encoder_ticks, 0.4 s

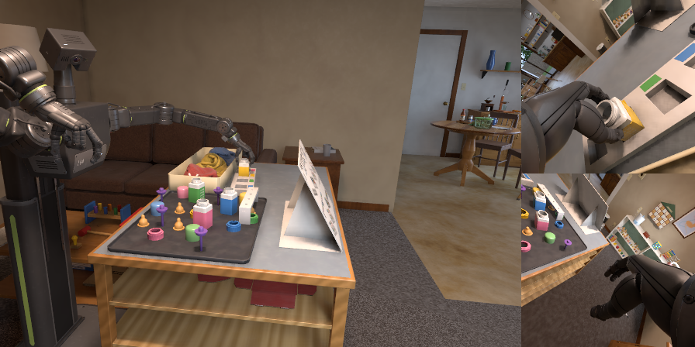R joints 30 127 -24 101 138 -59 -26, 384 -472 333, 0 0 -100, 96 29 0, 56, tips 13 5 105, 20 74 105, 5 74 105, -9 34 55, -18 33 50. L joints 93 70 -102 73 87 -44 11, 588 508 90, 0 0 -100, -100 -10 0, 45, tips 12 -11 105, 20 -68 105, 5 -68 105, -9 -36 47, -18 -36 42. Torso joints 668. Base. Camera 839 -1154 521, -10 96 -27, 99 11 4
2387,3493,1770,3201,3620,1373,1753,56,13,5,105,20,74,105,5,74,105,-9,34,55,-18,33,50,3101,2850,885,2874,3038,1546,2170,45,12,-11,105,20,-68,105,5,-68,105,-9,-36,47,-18,-36,42,668,0,0,2048

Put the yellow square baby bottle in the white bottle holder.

2387,3493,1770,3201,3620,1373,1753,56,13,5,105,20,73,105,5,74,105,-9,34,55,-17,33,50,3085,2845,884,2867,3040,1562,2168,30,14,-33,101,19,-56,104,5,-58,103,-9,-36,47,-18,-36,42,668,0,0,2048
